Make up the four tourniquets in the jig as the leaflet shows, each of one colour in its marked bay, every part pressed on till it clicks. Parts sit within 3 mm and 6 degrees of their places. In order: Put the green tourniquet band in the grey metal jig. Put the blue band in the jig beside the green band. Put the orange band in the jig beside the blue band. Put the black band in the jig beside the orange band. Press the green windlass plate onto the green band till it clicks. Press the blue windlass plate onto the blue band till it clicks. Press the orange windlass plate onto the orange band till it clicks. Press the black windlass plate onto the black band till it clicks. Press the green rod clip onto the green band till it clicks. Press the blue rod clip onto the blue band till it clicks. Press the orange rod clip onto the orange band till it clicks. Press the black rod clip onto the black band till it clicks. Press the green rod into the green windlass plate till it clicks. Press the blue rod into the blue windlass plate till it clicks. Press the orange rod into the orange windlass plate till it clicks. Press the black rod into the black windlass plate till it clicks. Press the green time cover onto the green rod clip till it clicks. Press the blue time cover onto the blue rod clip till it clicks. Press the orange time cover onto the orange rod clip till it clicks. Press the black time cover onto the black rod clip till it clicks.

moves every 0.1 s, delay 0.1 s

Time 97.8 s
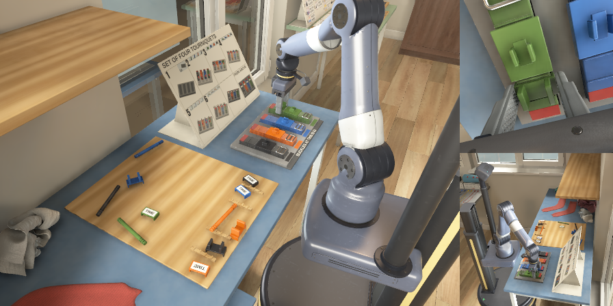C540 R552673519499600500448500415045e577567453

R500502499
R500505499
hold
R501501500500500500514
R501500500500500500511
R500500500
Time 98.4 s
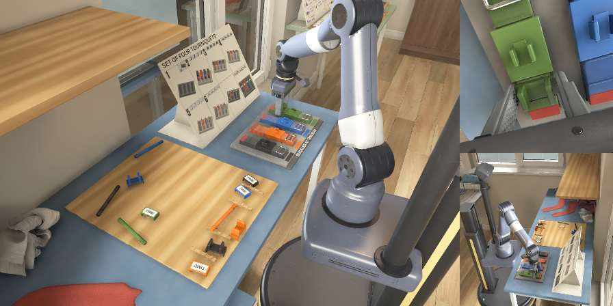C540 R552674519500600500448500415048e577567454

hold
R500498500
R501490500
R500480499500499500500
R495468494500497500500
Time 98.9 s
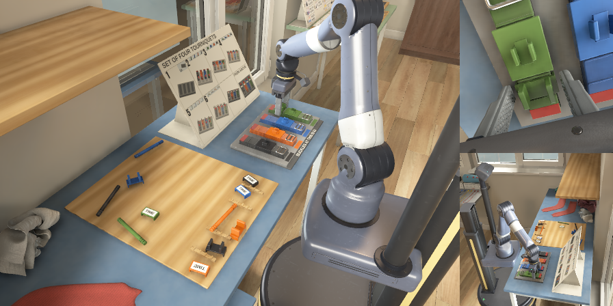C540 R552671519500600500448500415056e578566452

R488463486500494500500
R476475473500488500500
R465491460500481500500
R459499453500476500500
R459501453500473500500
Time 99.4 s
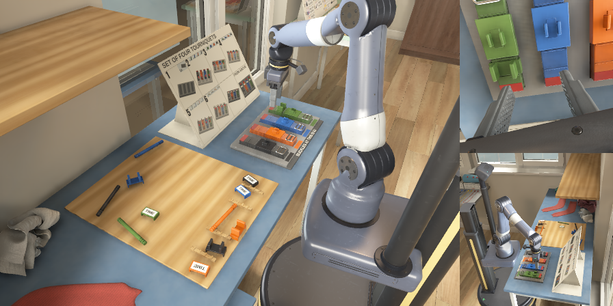C540 R542659508500600500465500406056e578563441

R459502453500471500500
R459503453499469500500
R459502453499468501500
R459502453499467501500
R458502454500465500500
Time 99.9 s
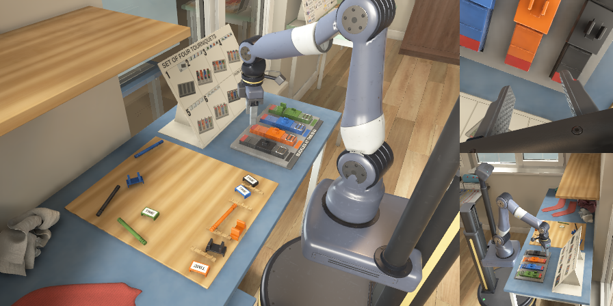C540 R516660480500600500526500403056e572561431

R458502456500465500500
R456502457499465501500
R455502457499465501500
R454502458499466500500
R453503459499465500500
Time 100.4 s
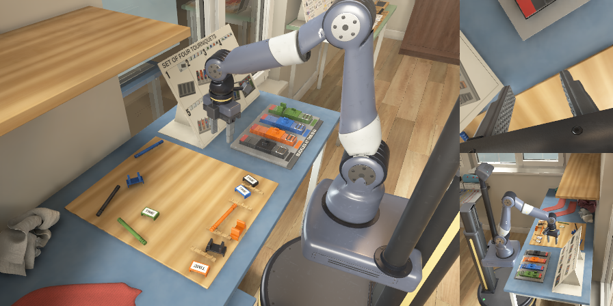C540 R492661456500600501580500440056e560564428

R451503462499466501500
R448503464500467501500
R447502468500469500500
R444502471499470501500
R443502476499472501500
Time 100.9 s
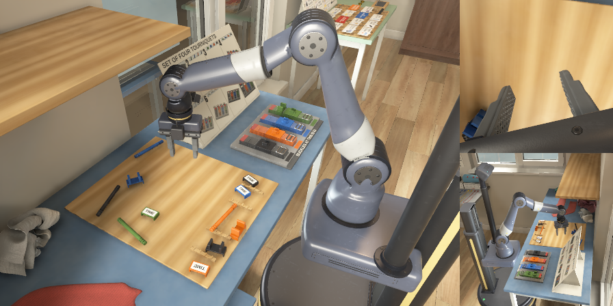C540 R467662438501600501600499492056e544572425

R444503481500474501500
R448505484500479501500
R457507487500484501500
R473511493499491501500
R488513497499496501500
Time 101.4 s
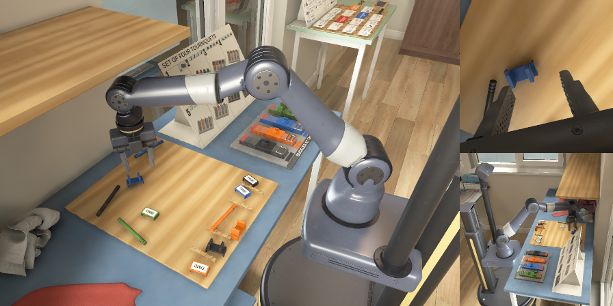C540 R438665428500600501594499535056e521591422

R496508500
hold
R501499501500500500500
R501499501
hold
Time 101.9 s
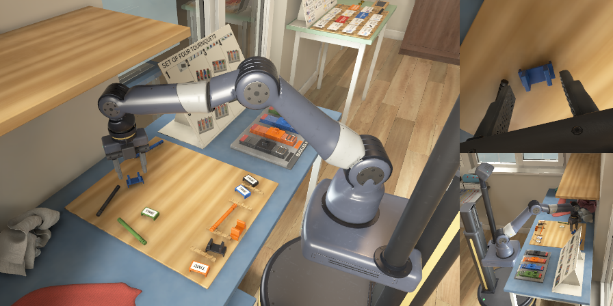C540 R434669427500600500592500539056e518595422

R501501501
R501507501500501500500
R501513501
R501515501
R501513501
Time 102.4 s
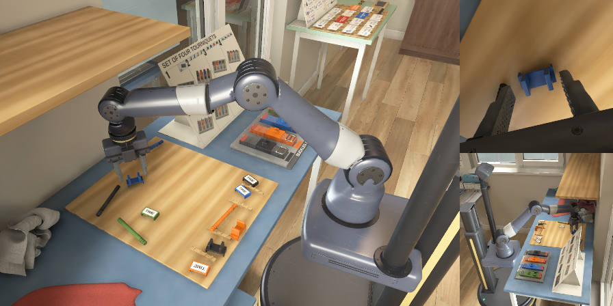C540 R434673427500600500592500538056e517597422

R501510500
R501507500
hold
hold
R501499500500500501460
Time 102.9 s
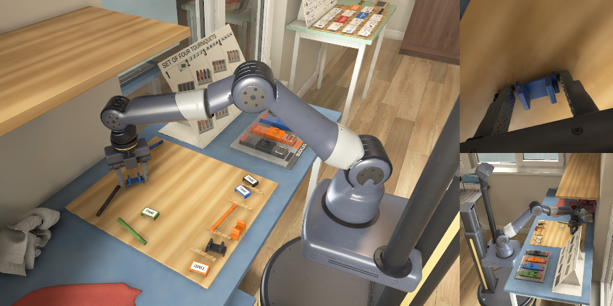C540 R434677428500600500592500538056e516598422

R501500500500500501460
R501500500500500500460
R501499501500500500460
R501499501500500500490
R501499501500500500490
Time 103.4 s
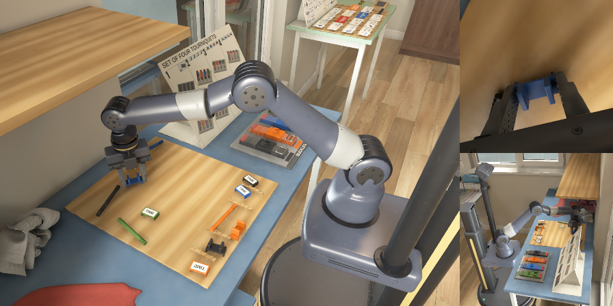C540 R434677428500600500592500538045e516597422

R501499500500500500490
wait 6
R502499501
R503499501
hold
hold
hold
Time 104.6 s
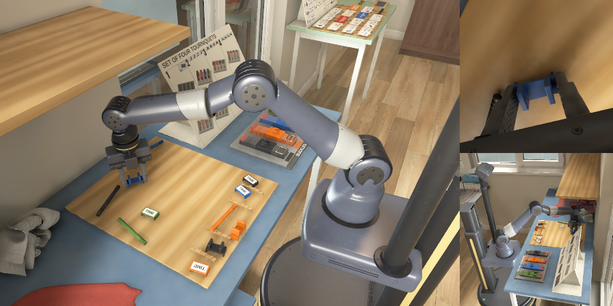C540 R435677428500600500592500538045e516597422

R503490502500501500500
R507483504500503500500
R520482511500509500500
R535486518500515500500
R546490524500521500500
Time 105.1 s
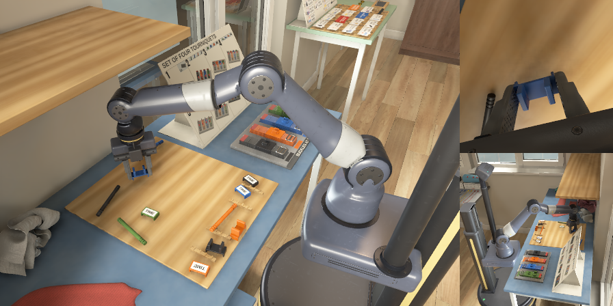C540 R440672431500600500596500529045e520592423

R552494528500526500500
R553496529500530500500
R552496528500532499500
R549496528500533499500
R547496528500533499500
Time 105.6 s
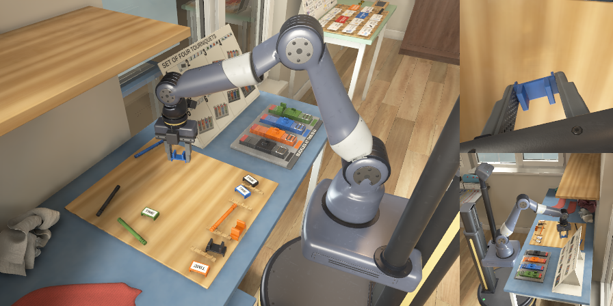C540 R471669447500600500595500470045e544572428

R546496528500533500500
R544496528500533500500
R544497529500534499500
R543497530500533499500
R542497532500533499500
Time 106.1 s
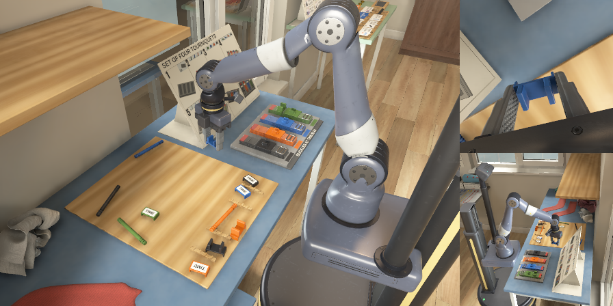C540 R495667462500600500558500419045e561565431

R541497533500533500500
R541497534501533500500
R541496535501533499500
R542497538500534499500
R543498540500533499500
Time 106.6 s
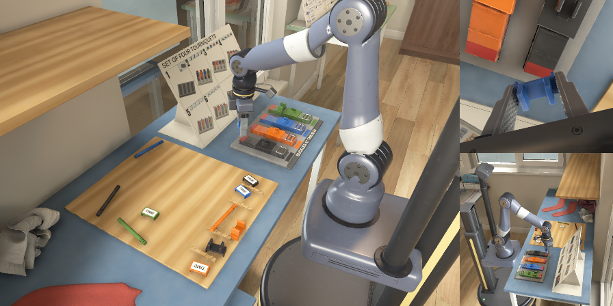C540 R516666478500600500505500400045e570562433

R544498541500531499500
R543498540500528500500
R538499537501523500500
R531501531501517499500
R521506520500510499500
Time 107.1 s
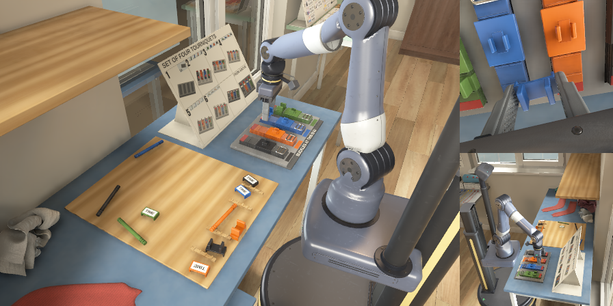C540 R538665499499600500454499411045e577562438

R511510510500505499500
R504507504
hold
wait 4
R499500499
hold
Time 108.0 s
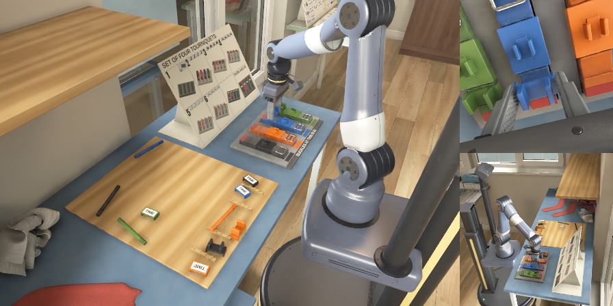C540 R543668503500600500448500415045e577563441

hold
R500500500
hold
R500500500
R501504500501500501500
R501508501
R500509501
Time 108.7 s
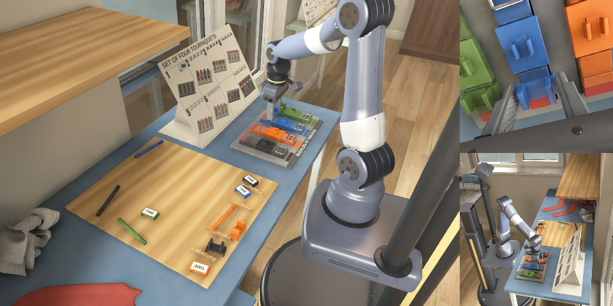C540 R543670502500600500448500415045e577563442

R500508500
R501508500
R501508500
R500507500
R500505500
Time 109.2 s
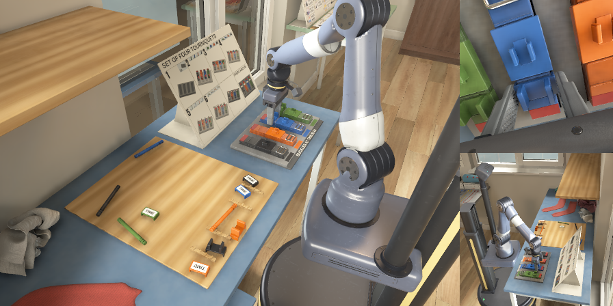C540 R543674503500600501448500415045e575564444

R500500500
R500495500
R500494500
hold
hold
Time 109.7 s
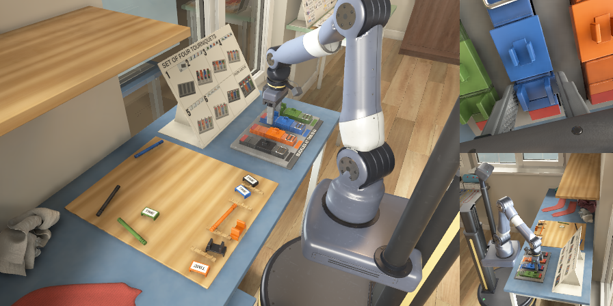C540 R543673503499600501448500415045e576564443

hold
R500502500
R500505500
hold
R500501499500500500514
R500500499500500500509
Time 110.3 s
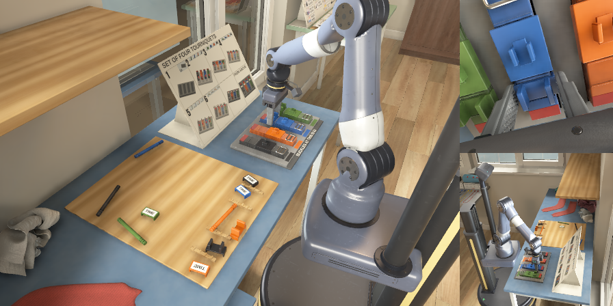C540 R542674503500600500448500415045e575564444

hold
hold
R500498500
R500490500
R500480499
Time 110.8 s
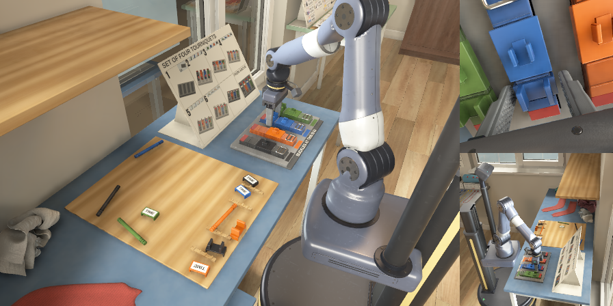C540 R542674503500600500448500415054e576564443

R499468493
R496463483500500500490
R491474464
R486490448500499500500
R485500441
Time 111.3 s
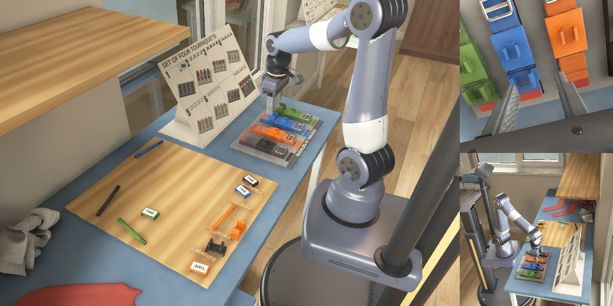C540 R540660494500600501448500415044e581560432

R485504440
R484504439
R484504440
R483504439
R483503440
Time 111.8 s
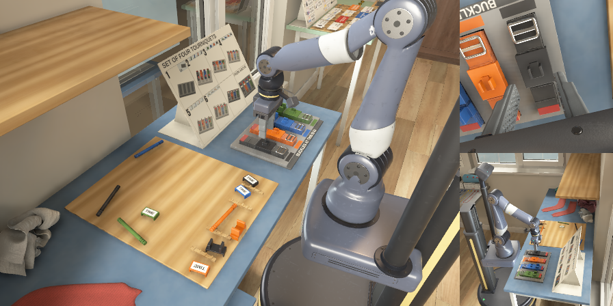C540 R530661459500600501449501414044e590558417

R483502439
R484503440498499500500
R483503439
R483503439
R484502438
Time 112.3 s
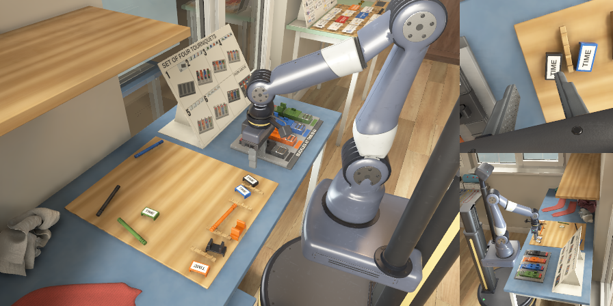C540 R521662429500600501450501414044e591558417

R484502440
R483503439499499501500
R483504439
R485506447
R487508456
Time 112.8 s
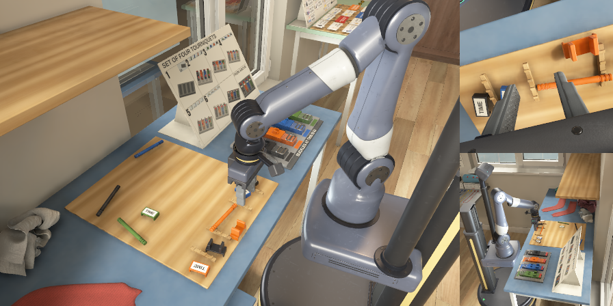C540 R511663396500600501450501413044e580559414

R491511472
R496513486
R498509495
R499503499499500500500
R500500501
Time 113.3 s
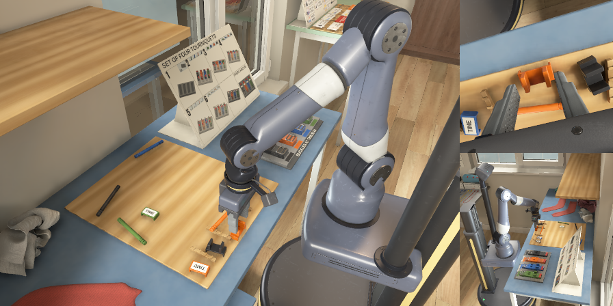C540 R507669382500600500450500413044e571561408

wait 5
R501499501
hold
hold
R500500501
R500503501
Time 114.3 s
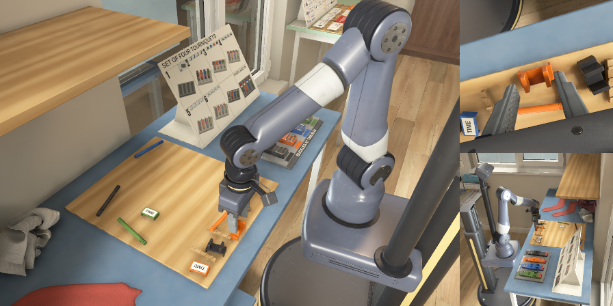C540 R507669382500600500450500413044e571561409

R501509501
R501512501
R501512500
R501507500
hold
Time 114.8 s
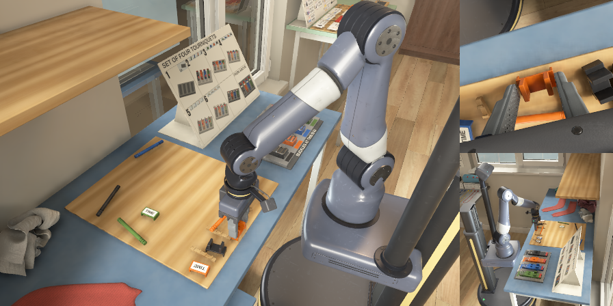C540 R507674382500600500450500413044e568562407

R500500501
R500500501500500500460
R501500501500500500460
R501500501500500500460
hold
hold
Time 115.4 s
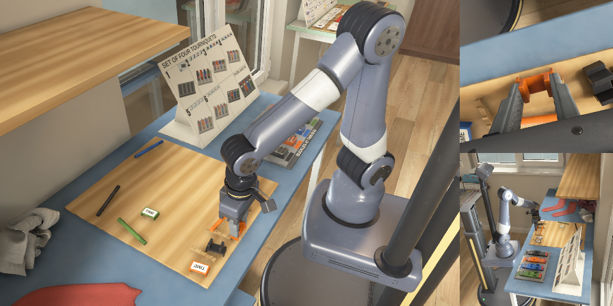C540 R507674382500600500450500413033e568562407

hold
R500491501
R501481503
R503472510
R505469521
R508478538
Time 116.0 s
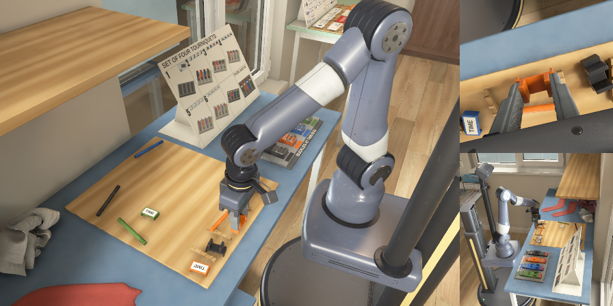C540 R508665385500600500450500413033e576560411

R512491553
R514498558
R514499559
R514500559501501500500
R514501559
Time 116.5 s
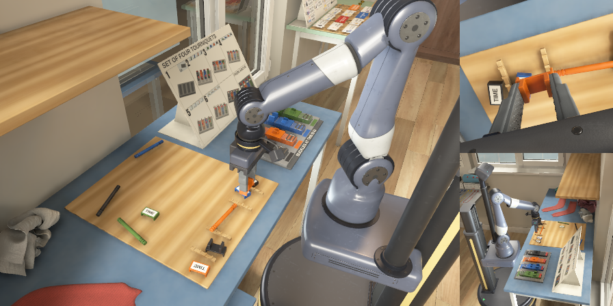C540 R515661414500600499450499413033e588558417

R513501559
R513501560
R513501560
R513501560
R513501560
